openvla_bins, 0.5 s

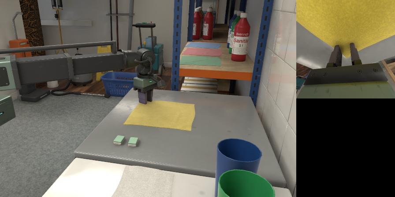R -11 4 1071, 0 93 37, -64 28 -72, 26. Camera 1259, 0 -93 -37

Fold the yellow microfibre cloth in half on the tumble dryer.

124 130 124 128 128 128 36
